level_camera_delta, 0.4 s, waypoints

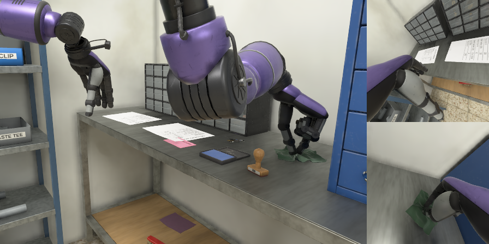R 402 303 944, -1 100 0, 100 1 7, 0, tips 27 71 215, 29 95 217, 12 78 111, -17 73 99, -38 73 90. L -348 198 1160, 0 100 0, -11 0 -99, 168, tips 26 19 216, 37 -182 218, 7 -183 219, -22 -184 213, -49 -181 180. Camera 1207, 0 22 98, 100 -1 0

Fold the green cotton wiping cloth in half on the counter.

R499502500500500500500t501514495i502486495m500500499r499503498l501500500 L500500500
